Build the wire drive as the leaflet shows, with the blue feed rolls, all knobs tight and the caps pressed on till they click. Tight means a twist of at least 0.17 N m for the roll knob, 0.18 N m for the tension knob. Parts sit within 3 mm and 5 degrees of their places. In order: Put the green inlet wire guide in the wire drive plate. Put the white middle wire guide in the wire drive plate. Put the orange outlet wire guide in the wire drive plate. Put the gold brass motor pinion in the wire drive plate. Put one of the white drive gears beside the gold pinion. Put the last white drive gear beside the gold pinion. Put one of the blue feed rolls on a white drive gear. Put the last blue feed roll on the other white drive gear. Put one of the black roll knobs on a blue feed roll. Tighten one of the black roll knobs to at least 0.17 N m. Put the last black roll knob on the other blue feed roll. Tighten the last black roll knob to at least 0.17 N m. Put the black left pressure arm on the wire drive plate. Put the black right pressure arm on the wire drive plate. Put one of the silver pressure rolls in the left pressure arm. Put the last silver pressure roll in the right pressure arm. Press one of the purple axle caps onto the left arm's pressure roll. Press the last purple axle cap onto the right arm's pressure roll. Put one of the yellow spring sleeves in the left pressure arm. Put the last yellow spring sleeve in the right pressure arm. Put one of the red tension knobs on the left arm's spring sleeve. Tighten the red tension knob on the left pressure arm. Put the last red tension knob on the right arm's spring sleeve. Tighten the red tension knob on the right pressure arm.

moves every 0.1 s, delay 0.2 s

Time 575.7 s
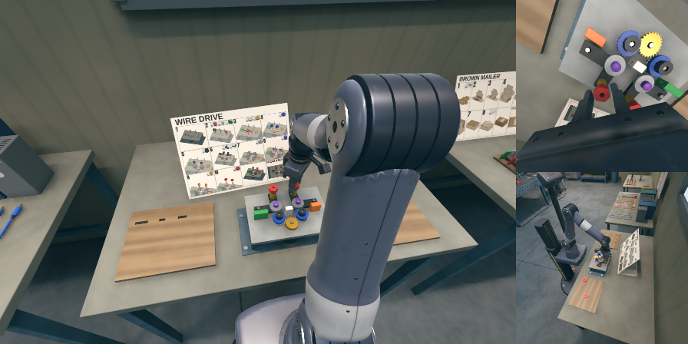C546 R530640372500600500446500416037e531533302 E490546

R500499499500487500500
R500500499500465500500
R500500499500450500500
R500499499500445500500
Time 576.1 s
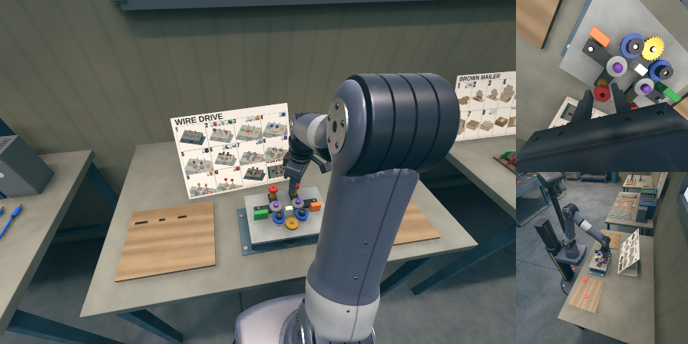C546 R530640372500600500468500405036e531533302 E490546

R500499500500444500500
R501500500500444500500
R501500499500445500500
R500499499500444500500
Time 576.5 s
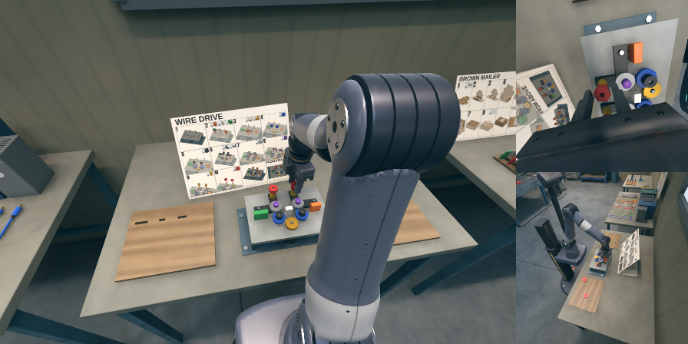C546 R530640372500600500548500413036e531533302 E490546

R500499499500444500500
R501500500500445500500
R501500500500445500500
R501499500500444500500
